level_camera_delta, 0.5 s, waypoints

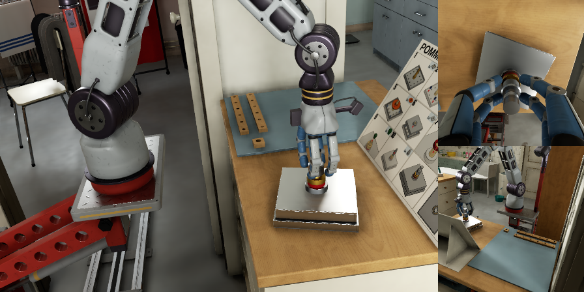R 151 498 773, -1 100 -1, 13 -1 -99, 28, tips 18 -22 147, 18 22 147, -18 22 147, -18 -22 147. Base. Camera 600, -5 48 87, 99 11 0

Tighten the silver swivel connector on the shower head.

R500499500501418500499i500500500m500500500r500500500 B500500500
